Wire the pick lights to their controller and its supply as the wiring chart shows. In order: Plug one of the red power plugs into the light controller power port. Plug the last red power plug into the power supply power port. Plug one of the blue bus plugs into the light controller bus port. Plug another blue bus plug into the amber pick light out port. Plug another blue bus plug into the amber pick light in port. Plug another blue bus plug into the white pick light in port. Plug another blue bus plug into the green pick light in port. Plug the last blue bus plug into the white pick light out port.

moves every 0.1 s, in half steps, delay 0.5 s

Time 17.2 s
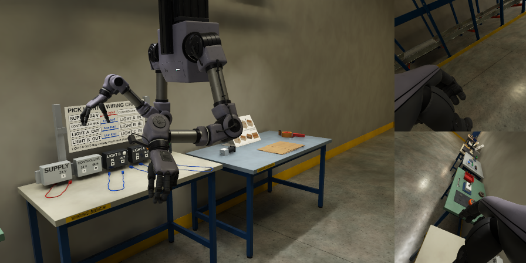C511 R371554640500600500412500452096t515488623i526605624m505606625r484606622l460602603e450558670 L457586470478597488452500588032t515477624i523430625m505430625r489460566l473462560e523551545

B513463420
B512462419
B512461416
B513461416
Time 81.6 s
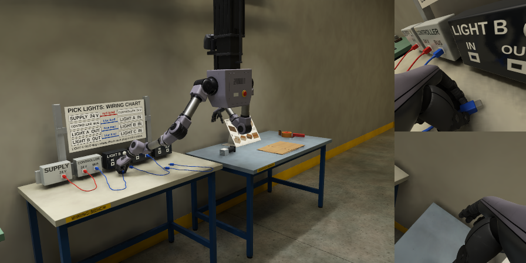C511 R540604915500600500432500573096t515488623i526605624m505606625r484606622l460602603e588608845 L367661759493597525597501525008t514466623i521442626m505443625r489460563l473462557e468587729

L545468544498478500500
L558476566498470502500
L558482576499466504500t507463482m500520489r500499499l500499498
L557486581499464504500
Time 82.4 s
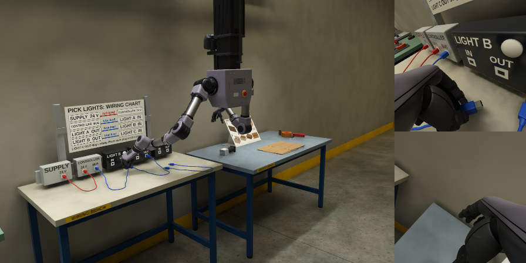C511 R540604915500600500432500573096t515488623i526605624m505606625r484606622l460602603e588608845 L379653770486597522589503545008t513465624i521442626m505443626r488459557l473461552e476590727

L538492556498478500500
L520496529498488500500
hold
hold
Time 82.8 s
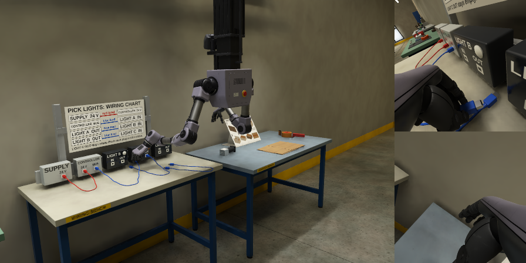C511 R540604915500600500432500573096t515488623i526605624m505606625r484606622l460602603e588608845 L390650784479596517576505565007t514465624i521442626m505444625r488458556l472461551e487602747

hold
hold
L488500513498492500500
L478500523496484501500
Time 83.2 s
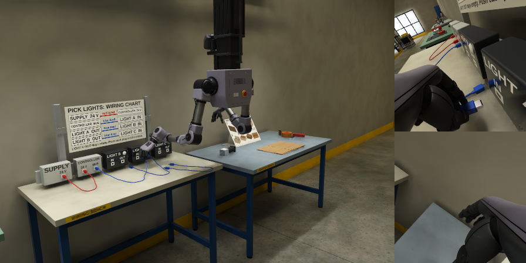C511 R540604915500600500432500573096t515488623i526605624m505606625r484606622l460602603e588608845 L397648794476596512566507575007t514465624i521442626m505444625r488458556l472461551e491605757

L475500527
L480500522
L485500515
L486500513
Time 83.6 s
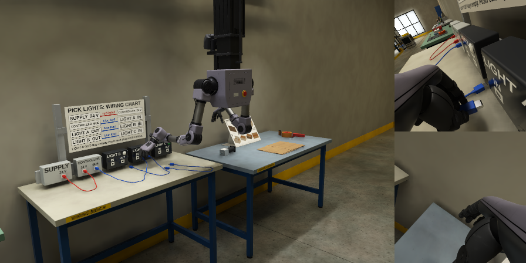C511 R540604914500600500432500573096t515488623i526605624m505606625r484606622l460602603e588608845 L396649794475596511564508576007t514465624i521442626m505444625r488458556l472461551e490605759

L486498513
L488498513
L487494519502500502500
L484490524505502503500
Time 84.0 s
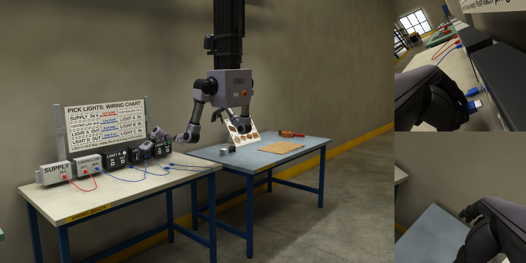C511 R540604915500600500432500573096t515488623i526605624m505606625r484606622l460602603e588608845 L392649799475596509561509579007t514465624i521442626m505444625r488458556l472461551e486605767

L485490525505502505500
L482488530507502505500
L481488528
L483488528507504505500
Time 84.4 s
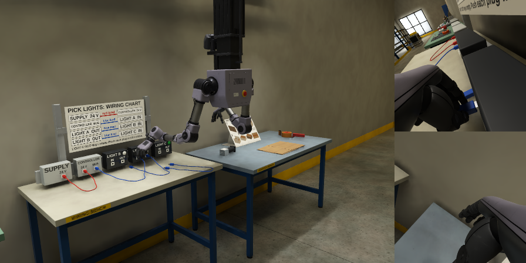C511 R540604914500600500432500573096t515488623i526605624m505606625r484606622l460602603e588608845 L390649801475596509561509579007t513465624i521442626m505444625r488458556l472461551e484604770

hold
hold
L487492519503502504500
L492496510500500502500
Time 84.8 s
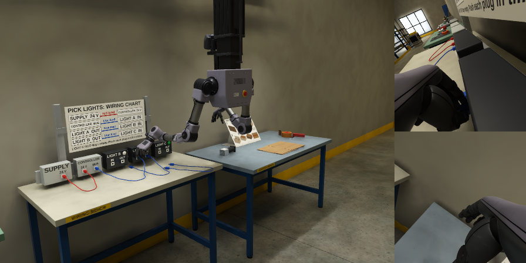C511 R541605914500600500432500573096t515488623i526605624m505606625r484606622l460602603e588608845 L389648802475596509560508579007t513464624i521441626m505443626r488458556l472461551e483604772

L496500503500500500500
L502504498500500500500
L501504496500500500500
L502504498
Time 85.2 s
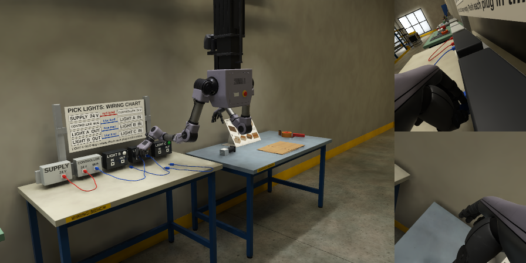C511 R541605914500600500432500573096t515488623i526605624m505606625r484606622l460602603e588608845 L389648802475596509561508579007t513464624i521441626m505443626r488458556l472461551e483604772

hold
hold
L504504497t507463481i498524490m500520489r500499499l500499500
Lr500499500
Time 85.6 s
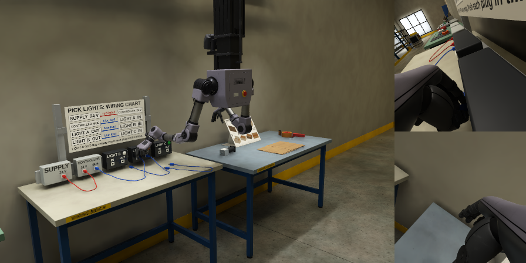C511 R540604915500600500432500573096t515488623i526605624m505606625r484606622l460602603e588608846 L389648802475596508561509579007t513465624i521441626m505443626r488458556l472461551e483604771

L502504498t505473488i499516493m500512493r500500502l500500502
L500504498t503494498i500500498m500498498r500501505l501502505
L500504500t502510500i501488499m500487499r500502509l500502505
L500500498t502512500i501488499m500486500r500502507l500501505
L503486495t501513501i501489500m500488501r500501505l500501504
L506472487t500506501i500496500m500496501
L499466464502500498500t500501500
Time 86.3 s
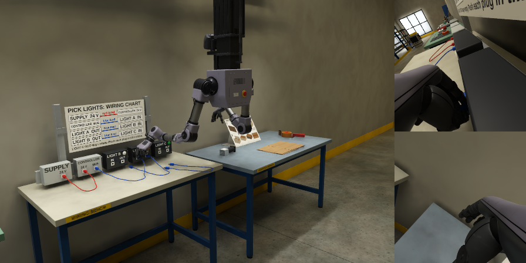C511 R540604915500600500432500573096t515488623i526605624m505606625r484606622l460602603e588608845 L388648802475596508561509579008t513465624i521441626m505443625r488458557l472460552e483604771

L488470439505502495500i500501500m500501500
L473494424509504494500
L466524423511504494500
L473544448
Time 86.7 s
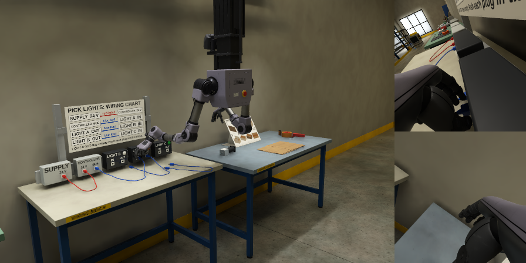C511 R540604915500600500432500573096t515488623i526605624m505606625r484606622l460602603e588608845 L389647801475596508561509579034t515477624i523429625m505429625r489460565l473463559e483604769

L484550479504500497500
L493536497
hold
L500502498
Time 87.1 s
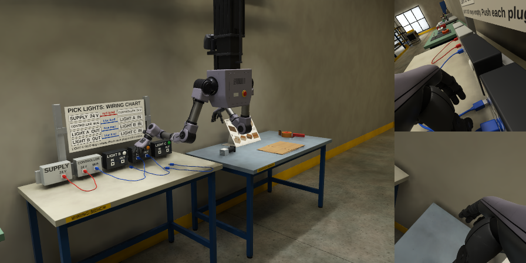C511 R540604915500600500432500573096t515488623i526605624m505606625r484606622l460602603e589608846 L385644788478597513562503578033t516477624i523429625m505429625r489460566l473463559e478600752

hold
L498502502
L486514513
L476528523i500501500m500502500
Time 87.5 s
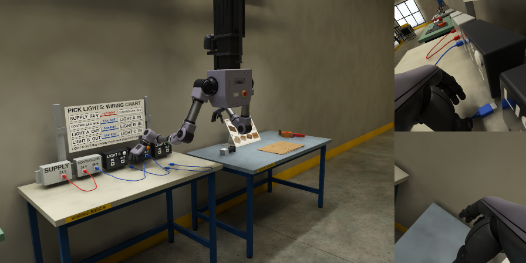C511 R540604915500600500432500573096t515488623i526605624m505606625r484606622l460602603e588608846 L382652783481597516562500578033t516477624i523429625m505429625r489460566l473463559e477600752

L476532525500500502500t499497500i500505500m500505500
L485530517m500505500
L493526507t500497500i500505500m500505500
L496522503t500497500i500505500m500505500
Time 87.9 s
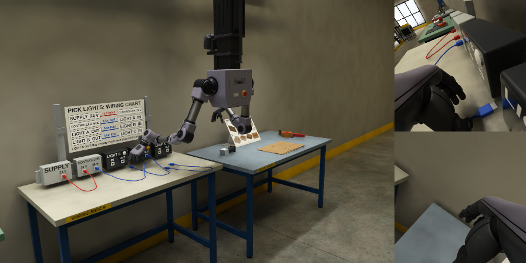C511 R540604915500600500432500573096t515488623i526605624m505606625r484606622l460602603e588608845 L381652784480597516562500578033t516477624i523429625m505429625r489460566l473463559e476600754

L500512500t500497500i500505500m500505500
Lt500497500i500505500m500505500
Lt500497500i500505500m500505500
Lt500496500i500505500m500505500
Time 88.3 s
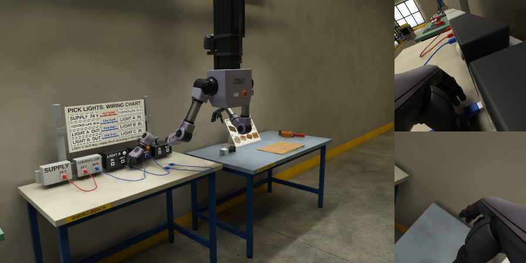C511 R540604915500600500432500573096t515488623i526605624m505606625r484606622l460602603e588608845 L377659788480597516563500578026t515475624i522434625m505434625r489460566l473463559e474600761

Lt500496500i499505500m500505500
Lt500501500i500501500m500505500
Lm500505500
Lt501492498i500506498m500503498
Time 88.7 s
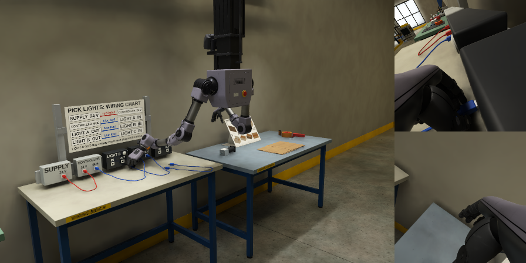C511 R540604915500600500432500573096t515488623i526605624m505606625r484606622l460602603e588608845 L377661788479597516562500578016t515471624i522439625m505440625r489460566l473463559e474600762

Lt502475492i499513495m500507495r500500498l500499498
Lt504463484i498519492m500513491r500500497l500500497
L500502500t505462482i498521491m500516491
Lm500516491r500500497l500500498
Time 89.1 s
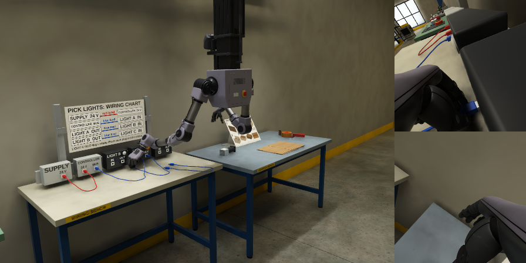C511 R540604915500600500432500573096t515488623i526605624m505606625r484606622l460602603e588608845 L377661788479597516562500578012t515471624i521442626m505446626r489460566l473463559e474600762

L504494497t505462482m500517491r500500497l500500498
L509480492i498522490m500517490l500500498
L509456484i498523490m500518490r500500497l500500498
L507430474498502500500t506461481i498524489m500519489l500499498
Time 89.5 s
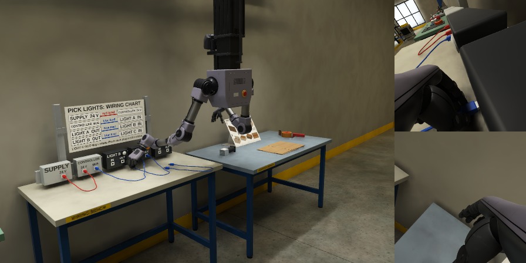C511 R540604915500600500432500573096t515488623i526605624m505606625r484606622l460602603e588608845 L377661788479597516562500578008t514468624i521444626m505447624r489460563l473463557e474600762

L497418464
L485414454498502502500r500499498l500499498
L468434439496504503500
L449468429496504503500
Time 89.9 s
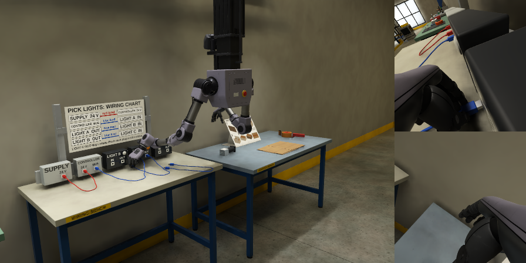C511 R540604915500600500432500573096t515488623i526605624m505606625r484606622l460602603e588608846 L378658787480597516562500578007t514467624i521443626m505446625r489460560l473463554e475600758

L438496423496504503500r500499499l500499499
L436516423495504503500
L446534435
L466548460498502502500
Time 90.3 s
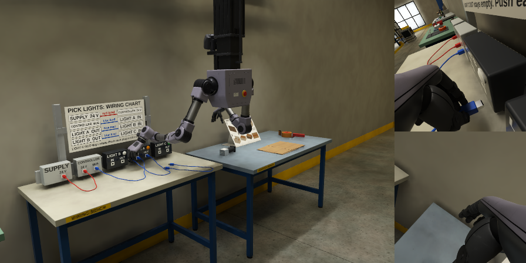C511 R540604915500600500432500573096t515488623i526605624m505606625r484606622l460602603e589608846 L377641778478596515564502577007t514467624i521443626m505447625r488459558l473461552e471595743

L484542483
L495522495
hold
L500500500498500502500
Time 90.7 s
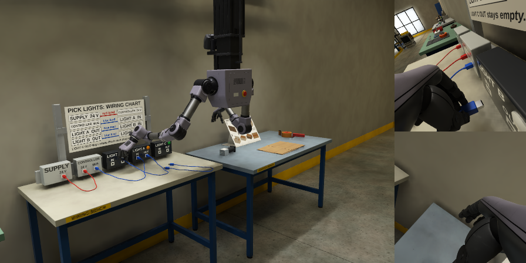C511 R540604915500600500432500573096t515488623i526605624m505606625r484606622l460602603e589608846 L362643761477597512566506575007t514467624i521443626m505447625r488458556l472460551e464589738

hold
hold
hold
hold
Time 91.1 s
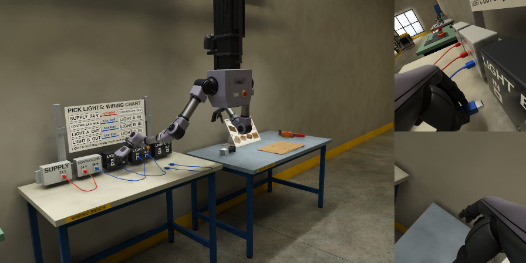C511 R540604915500600500432500573096t515488623i526605624m505606625r484606622l460602603e588608845 L360648758476596513566507575007t514467624i521443626m505447625r488458556l472460551e463589740

L500502500
hold
hold
hold
hold
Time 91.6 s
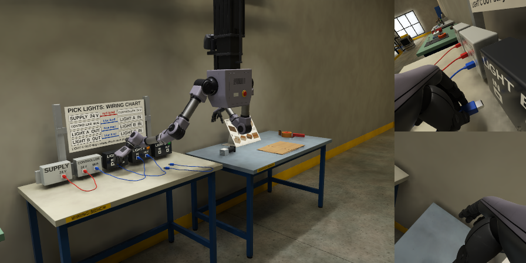C511 R540604915500600500432500573096t515488623i526605624m505606625r484606622l460602603e588608845 L360648758476596512566508574007t514467624i521443626m505447625r488458556l472460551e464590740

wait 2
L487500507502500502500
L476500513505500503500
L475500519
L481500518
L485500517
L485498515
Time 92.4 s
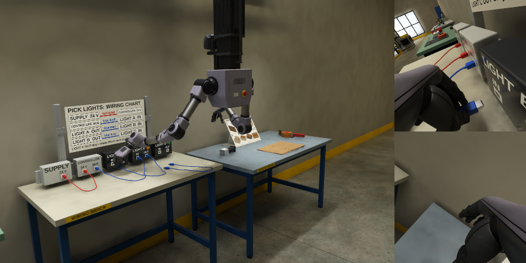C511 R540604915500600500432500573096t515488623i526605624m505606625r484606622l460602603e588608845 L360649758476596512566507574007t514467624i521443626m505447625r488458556l472460551e463590741

L488498513502500502500
L491500514
L488498521502500502500
L485494525505502503500
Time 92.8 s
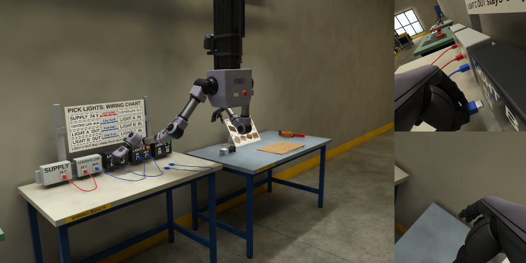C511 R540604915500600500432500573096t515488623i526605624m505606625r484606622l460602603e588608845 L354649763474596514566507575007t514467624i521443626m505447625r488458556l472460551e460590748

L483492530507504505500
L480490534
L479488537
L479488537507504505500
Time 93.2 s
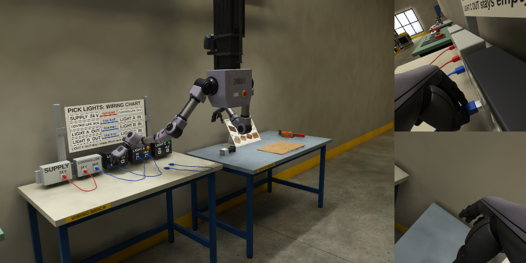C511 R540604914500600500432500573096t515488623i526605624m505606625r484606622l460602603e588608845 L353649765474596514566506575007t514467624i521443626m505446625r488458556l472460551e458590752

hold
hold
L485492525503502504500
L489496516500500502500
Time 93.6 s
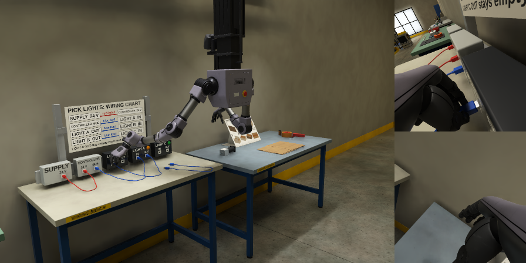C511 R541605914500600500432500573096t515488623i526605624m505606625r484606622l460602603e588608845 L352649765474595515566506575007t514467624i521443626m505446625r488458556l472460551e458589753

L493498507500500502500
L496500501500500500500
L496502501500500500500
hold
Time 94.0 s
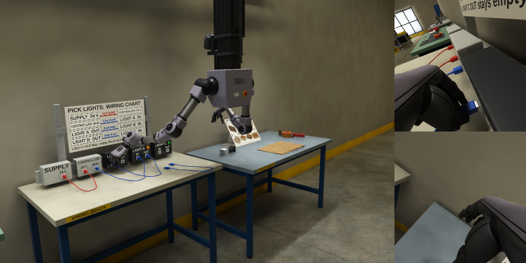C511 R541605913500600499432500573096t515488623i526605624m505606625r484606622l460602603e588608845 L352649765474595515566506575007t514467624i521443626m505446625r488458556l472460551e458589753

hold
L502502498
L508502490
L515504483
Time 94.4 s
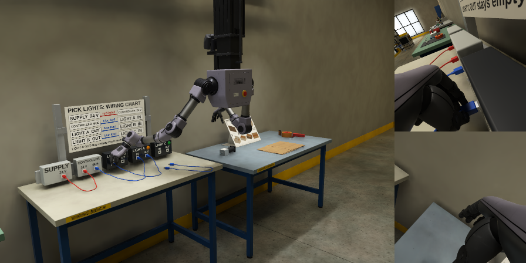C511 R540604915500600500432500573096t515488623i526605624m505606625r484606622l460602603e589608846 L352649765475596513566507575007t514467624i521443626m505446625r488458556l472460551e458589752

L522504475
L528500468499502496500
L530494468499504494500
L520494478
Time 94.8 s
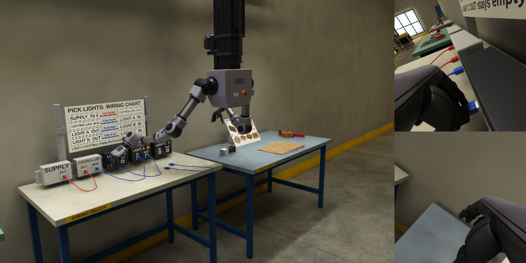C511 R540604915500600500432500573096t515488623i526605624m505606625r484606622l460602603e588608845 L352648765474596514566507575007t514467624i521443626m505446625r488458556l472460551e459590751

hold
hold
hold
hold
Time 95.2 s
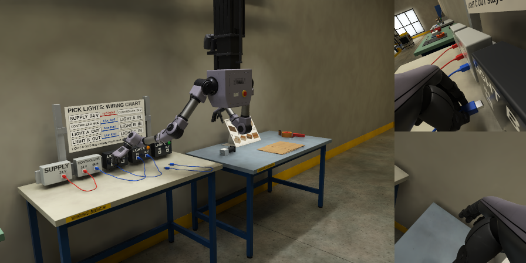C511 R540604915500600500432500573096t515488623i526605624m505606625r484606622l460602603e589608846 L357649759476596514567506574007t514467624i521443626m505446625r488458556l472460551e462589741

L493502507500500498500
L485500517
L482498522500500498500
L483500520498498498500
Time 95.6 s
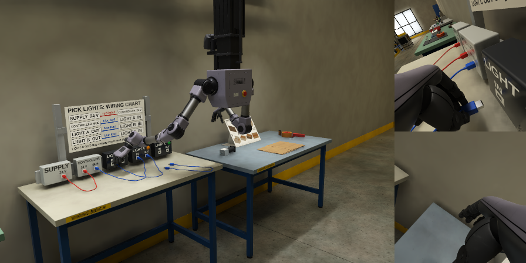C511 R540604915500600500432500573096t515488623i526605624m505606625r484606622l460602603e588608846 L359648757477596514567506574007t514467624i521443626m505446625r488458556l472460551e463589739

L490500512
hold
hold
hold
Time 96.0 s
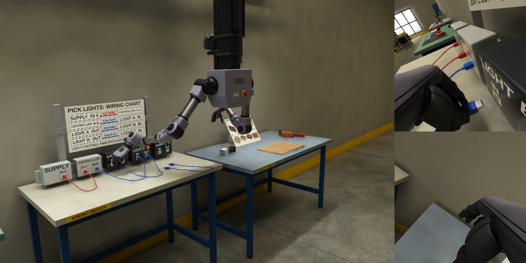C511 R540604915500600500432500573096t515488623i526605624m505606625r484606622l460602603e588608845 L357648760478597514567505574007t514467624i521443626m505446625r488458556l472460551e461589744

hold
L496500503501500504500
L495500507502498508500
L494502509
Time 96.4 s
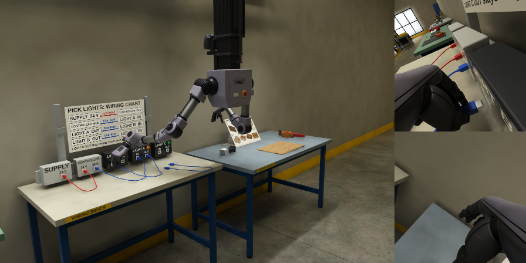C511 R540604915500600500432500573096t515488623i526605624m505606625r484606622l460602603e588608845 L355648762478597512567505574007t514467624i521443626m505446625r488458556l472460551e459589747

L490500512
L488498513
L489498514500500502500
L492500512
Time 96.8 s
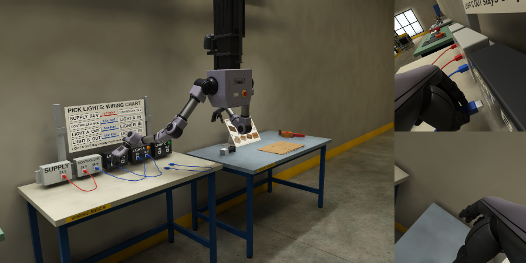C511 R540604915500600500432500573096t515488623i526605624m505606625r484606622l460602603e588608845 L355648762476596513566507575007t514467624i521443626m505446625r488458556l472460551e460590748

hold
hold
hold
L493496518504502501500
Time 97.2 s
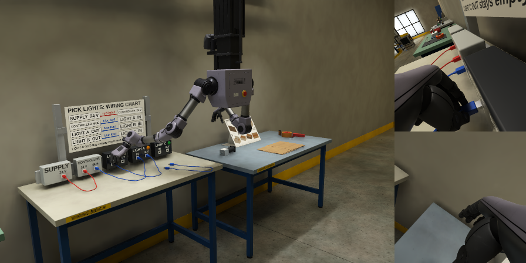C511 R540604915500600500432500573096t515488623i526605624m505606625r484606622l460602603e588608845 L353648764475596513566507575007t514467624i521443626m505446625r488458556l472460551e459590752

L487494529507502503500
L483492536507504505500
L481490540507504505500
L480490543
L480490543507504505500
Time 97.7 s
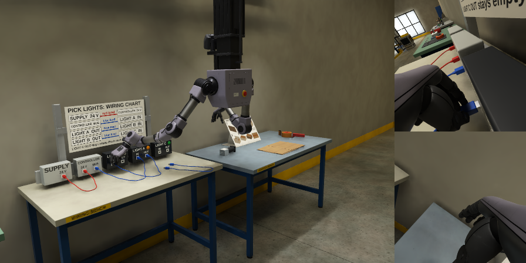C511 R540604914500600500432500573096t515488623i526605624m505606625r484606622l460602603e588608845 L353648765475596513565507575007t514467624i521443626m505446625r488458556l472460551e458590752

L483490540
L485492538
L489494525505502503500
L492496512502500502500
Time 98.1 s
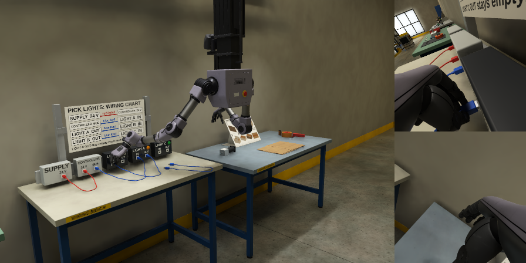C511 R541605914500600500432500573096t515488623i526605624m505606625r484606622l460602603e588608845 L352648766474596514566507575007t514466624i521442627m505446625r488458556l472460551e457589755

L496500501500500500500
L499502494498498498500
L501502494
hold
